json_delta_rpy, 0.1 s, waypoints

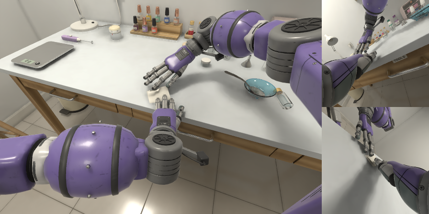R 649 -277 755, 29 20 -94, -23 96 14, 26, tips 56 104 74, 30 136 104, 4 154 102, -17 145 97. L 471 -181 717, 33 -16 -93, -84 41 -36, 29, tips 56 -103 75, 27 -140 100, 5 -153 101, -17 -142 101. Camera 206 -34 1127, 63 -30 -72, -42 -91 0

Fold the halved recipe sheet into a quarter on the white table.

{"right": {"position": {"x": 11.8, "y": -7.7, "z": 13.0}, "rotation": {"roll": -0.2, "pitch": -0.1, "yaw": 0.0}, "grip": 0.30, "thumb": {"thumb_x": 0.3, "thumb_y": 0.0, "thumb_z": -0.4}, "index": {"index_x": -3.0, "index_y": 7.0, "index_z": -7.0}, "ring": {"ring_x": 0.0, "ring_y": -0.5, "ring_z": 0.7}}, "left": {"position": {"x": -4.1, "y": 4.1, "z": 20.9}, "rotation": {"roll": 0.3, "pitch": 1.6, "yaw": -0.3}, "thumb": {"thumb_x": -0.4, "thumb_y": -1.2, "thumb_z": -0.2}, "index": {"index_x": 0.0, "index_y": -1.0, "index_z": -1.0}, "middle": {"middle_x": -1.0, "middle_y": 0.0, "middle_z": 0.0}, "ring": {"ring_x": 0.5, "ring_y": 3.9, "ring_z": 3.9}}}
